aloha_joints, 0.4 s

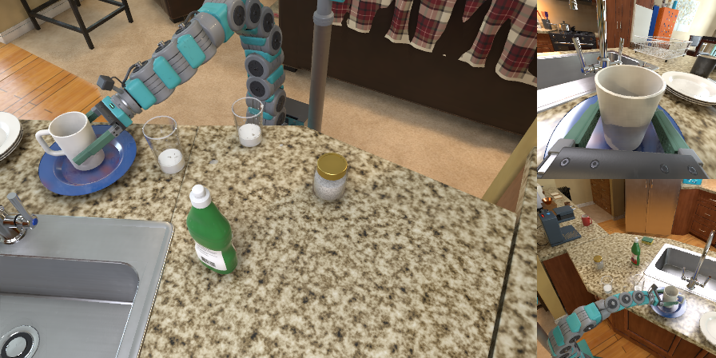R joints 0 -1 4 25 -68 8 -117, 657 -131 970, 90 -33 -28, -34 -94 0, 73. Torso joints 214. Camera 937 556 1570, -53 -34 -78, -50 87 -3
[0.002, -0.026, 0.077, 0.433, -1.187, 0.138, -2.043, 0.91, 0.214]

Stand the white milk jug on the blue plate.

[0.016, -0.027, 0.069, 0.438, -1.187, 0.131, -2.026, 0.79, 0.214]
